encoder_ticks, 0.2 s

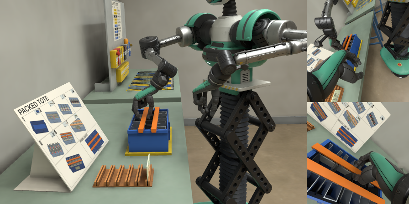R joints 81 11 -98 91 44 -94 113, 480 25 111, 0 0 -100, 87 -50 0, 17, tips 15 30 124, 24 62 126, 6 62 125, -10 40 58, -22 41 52. L joints 47 90 -58 118 122 -63 -69, 334 278 170, -3 -3 -100, -9 100 -3, 24, tips 15 -28 124, 24 -66 125, 6 -66 125, -10 -40 66, -21 -39 59. Torso joints 356. Base. Camera 1016 1205 507, -43 -87 -25, -89 45 -4
2965,2177,929,3085,2552,973,3337,17,15,30,124,24,62,126,6,62,125,-10,40,58,-22,41,52,2587,3077,1394,3387,3433,1334,1260,24,15,-28,124,24,-66,125,6,-66,125,-10,-40,66,-21,-39,59,356,0,0,2048

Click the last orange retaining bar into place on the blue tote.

2965,2177,930,3086,2553,972,3337,21,15,28,124,24,64,126,6,64,125,-9,40,58,-21,41,53,2586,3077,1393,3387,3433,1335,1260,23,15,-27,124,23,-66,125,6,-66,125,-10,-41,65,-21,-39,59,356,0,0,2048
